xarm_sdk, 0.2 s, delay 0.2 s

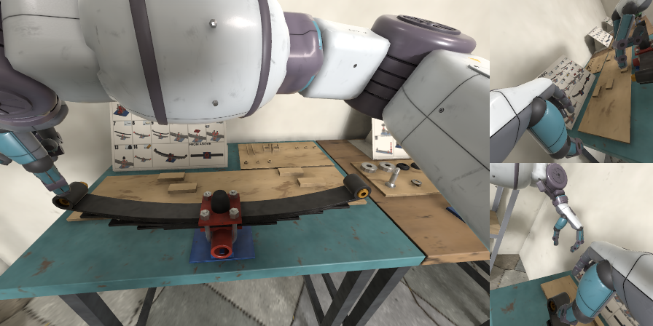R 576 312 206, 22 18 -96, 74 61 28, 47, tips 21 12 153, 21 104 155, 9 54 93. L 711 493 186, 17 -20 -97, -63 73 -26, 57, tips 21 -19 153, 30 -97 155, 6 -96 155. Base. Head -4 31. Camera 272 -6 387, 85 -6 -52, -7 -100 0
right.set_servo_cartesian([575.5, 311.7, 206.4, 163.8, 0.1, 129.3])
right.set_gripper_position(334)
right.move_thumb(21.3, 11.8, 153.2)
right.move_index(21.5, 103.8, 155.0)
right.move_middle(8.7, 54.3, 93.1)
left.set_servo_cartesian([711.2, 493.1, 185.6, -164.8, 0.0, -139.3])
left.set_gripper_position(407)
left.move_thumb(21.3, -19.0, 152.9)
left.move_index(29.9, -96.7, 154.8)
left.move_middle(5.8, -96.1, 154.7)
base.move(0.0, 0.0, 0.0)
head.move(-4.0, 31.0)

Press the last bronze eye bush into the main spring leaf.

right.set_servo_cartesian([579.7, 311.7, 204.9, 166.9, -1.7, 138.4])
right.set_gripper_position(336)
right.move_thumb(21.2, 11.5, 153.2)
right.move_index(21.4, 103.9, 155.0)
right.move_middle(8.4, 54.3, 93.0)
left.set_servo_cartesian([711.4, 493.4, 185.2, -164.8, 0.0, -139.3])
left.set_gripper_position(405)
left.move_thumb(21.3, -19.3, 152.8)
left.move_index(29.8, -96.6, 154.8)
left.move_middle(5.8, -96.0, 154.7)
base.move(-0.1, 0.1, 0.0)
